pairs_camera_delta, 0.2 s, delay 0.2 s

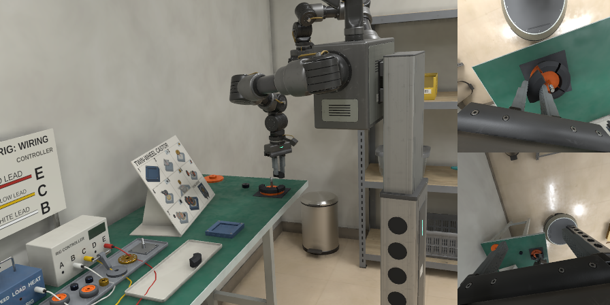R 350 -356 2166, 8 97 23, 92 2 -38, 110. L 211 78 1949, 8 97 23, -84 19 -51, 24. Base. Camera 631, -8 -97 -23

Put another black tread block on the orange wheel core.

R: position x=-1 y=+0 z=-1 | L: position x=+2 y=+16 z=+7 rotation rx=+0.5 ry=+0.0 rz=+0.1 grip=-24 | base forward=+0 left=+0 turn_left=+0.0
